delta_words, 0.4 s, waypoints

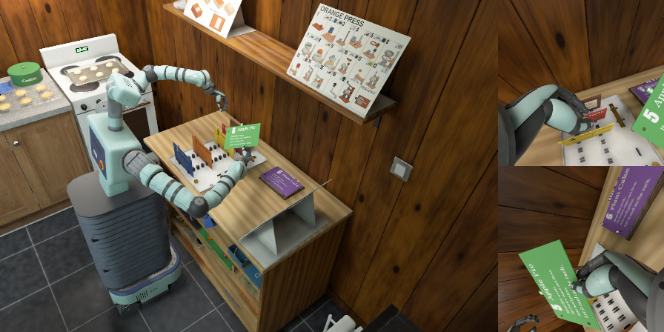R 12 1158 1494, -20 -30 93, 58 73 36, 0, tips 13 35 104, 17 45 105, 3 44 105. L -108 1085 1727, 20 85 -50, -68 -25 -69, 10, tips 13 -28 105, 18 -51 105, 3 -51 105. Base. Camera 1391, 2 65 76, 100 -3 0

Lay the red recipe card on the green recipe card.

R right 93 down 45 near 53 tipnear 7 cw 19 tipleft 16 open 1t502514494i500491496m501496498 L right 26 down 78 away 65 tipaway 24 cw 8 tipright 2 open 1t500500500 B500500500
